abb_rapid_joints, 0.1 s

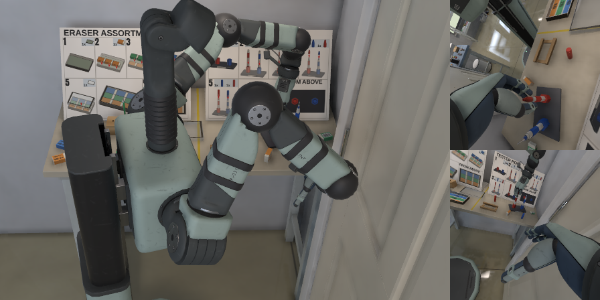R joints 161 -11 -19 124 -67 -23 -18, 373 -74 230, -34 24 -91, 65 76 -4, 81, tips 13 -10 103, 18 89 104, 3 89 105, -11 90 102. L joints 124 32 29 65 73 -63 161, 491 365 128, 17 21 -96, 61 74 27, 14, tips 13 -26 105, 20 -53 106, 5 -53 105, -8 -34 55. Torso joints 674. Base. Camera -111 -895 1158, 25 71 -66, 96 -29 4
T_ROB_R: MoveAbsJ [160.6,-11.1,-19.4,124.0,-66.6,-23.0,-18.2], vmax, fine, tool0;
T_ROB_R: g_MoveTo 80.6;
T_ROB_R: Set_thumb [12.5,-10.3,103.3];
T_ROB_R: Set_index [17.7,89.0,104.3];
T_ROB_R: Set_middle [3.3,89.5,105.3];
T_ROB_R: Set_ring [-10.5,89.9,102.2];
T_ROB_L: MoveAbsJ [124.1,31.9,29.2,64.9,73.4,-62.8,160.6], vmax, fine, tool0;
T_ROB_L: g_MoveTo 14.3;
T_ROB_L: Set_thumb [12.9,-25.9,104.6];
T_ROB_L: Set_index [19.6,-52.9,105.7];
T_ROB_L: Set_middle [5.0,-52.8,105.0];
T_ROB_L: Set_ring [-8.4,-33.6,55.2];
Set_torso [674.2];
Set_base [0.0,0.0,0.0];

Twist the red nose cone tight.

T_ROB_L: MoveAbsJ [124.4,32.4,29.8,66.1,73.2,-61.6,160.6], vmax, fine, tool0;
T_ROB_L: g_MoveTo 8.6;
T_ROB_L: Set_thumb [12.9,-29.9,104.5];
T_ROB_L: Set_index [19.6,-47.9,105.7];
T_ROB_L: Set_middle [5.0,-49.8,105.0];
T_ROB_L: Set_ring [-8.4,-33.9,54.6];
Set_base [0.0,-0.2,0.0];
